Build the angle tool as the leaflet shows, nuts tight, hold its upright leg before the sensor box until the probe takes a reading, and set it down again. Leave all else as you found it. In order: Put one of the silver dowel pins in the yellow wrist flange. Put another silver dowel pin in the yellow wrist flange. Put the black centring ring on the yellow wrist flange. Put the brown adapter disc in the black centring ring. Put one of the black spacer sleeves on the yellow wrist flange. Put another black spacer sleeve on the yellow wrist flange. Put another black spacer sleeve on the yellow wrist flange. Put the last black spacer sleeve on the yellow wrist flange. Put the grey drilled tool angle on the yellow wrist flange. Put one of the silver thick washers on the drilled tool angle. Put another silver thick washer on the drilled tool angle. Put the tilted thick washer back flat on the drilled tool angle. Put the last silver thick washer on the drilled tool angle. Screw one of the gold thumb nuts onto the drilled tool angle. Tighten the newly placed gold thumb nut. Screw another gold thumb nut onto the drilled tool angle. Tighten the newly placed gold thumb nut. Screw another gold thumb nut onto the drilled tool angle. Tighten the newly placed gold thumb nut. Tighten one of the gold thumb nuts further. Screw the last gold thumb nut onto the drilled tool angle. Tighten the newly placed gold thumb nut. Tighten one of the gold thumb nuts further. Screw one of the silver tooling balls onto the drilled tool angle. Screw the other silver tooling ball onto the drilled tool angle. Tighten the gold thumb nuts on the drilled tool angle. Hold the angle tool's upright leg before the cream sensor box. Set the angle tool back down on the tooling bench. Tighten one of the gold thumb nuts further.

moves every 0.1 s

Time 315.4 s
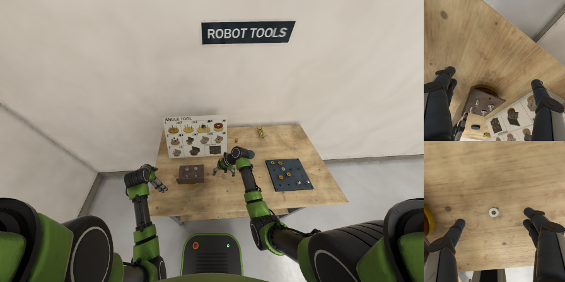C551 R518710350500600500600500503115t500433648i512565649m488564650e550656265 L422698334522597513449500586126t500575645i512426647m488426647e448658232 E500552

hold
Ri500505498
Rt500498499
Rt500503500i500497500m500497500
Rt500511500i500488500m500488500
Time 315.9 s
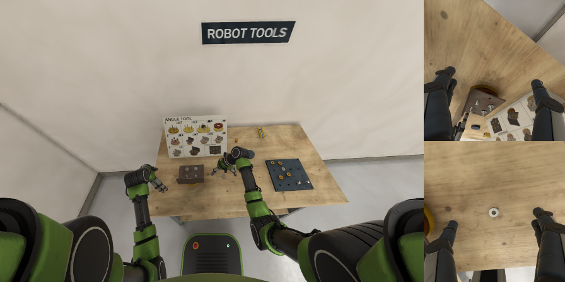C551 R518710350500600500600500503126t500426646i512573647m488573647e550656265 L422698334522597513449500586126t500575645i512426647m488426647e448658232 E500552

Rt500512500
Rt500510499i500490499m500490499
Rt500510499i500490499m500490499
Rt500511500i500489500m500489500
